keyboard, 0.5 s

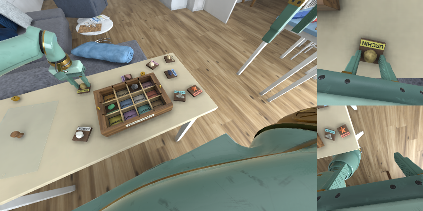R 337 144 312, 0 100 0, 92 0 40, 110. L -382 406 356, -1 100 0, -98 -1 -19, 42. Base. Camera 1229, 0 86 50, 100 0 0

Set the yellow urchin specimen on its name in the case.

L> x10
